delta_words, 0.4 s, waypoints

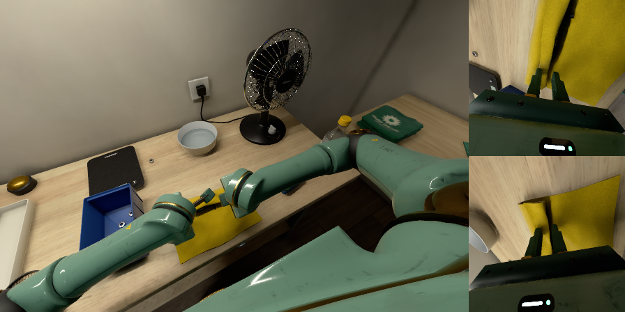R -11 518 266, -17 90 39, 38 43 -82, 20. L -152 513 202, -18 91 38, 39 42 -82, 20. Base. Head -25 50. Camera 555, 0 77 64, 100 0 0

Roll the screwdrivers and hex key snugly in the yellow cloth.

R right 4 near 7 tipaway 0 close 1 L right 4 near 5 close 1 B500500500 E500500
